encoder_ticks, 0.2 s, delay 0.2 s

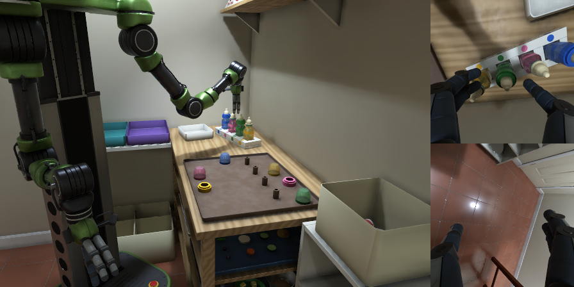R joints 14 -11 117 0 -103 0, 471 -320 830, 66 -17 -73, 71 -18 68, 126, tips 0 -75 146, 12 74 147, -12 74 147. L joints 72 33 90 -30 -94 -139, 211 800 998, 0 1 -100, -55 84 1, 68, tips 0 43 145, 12 -42 146, -12 -42 146. Torso joints 618. Base. Camera 994 -642 1350, -51 80 -32, 84 54 0
2210,1918,3382,2047,878,2050,126,0,-75,146,12,74,147,-12,74,147,2867,2424,3075,1706,975,468,68,0,43,145,12,-42,146,-12,-42,146,618,0,0,2048

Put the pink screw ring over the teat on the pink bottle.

2210,1917,3382,2047,878,2050,126,0,-75,146,12,74,147,-12,74,147,2740,2366,3170,1662,905,504,69,0,44,145,12,-42,146,-12,-42,146,618,0,0,2048
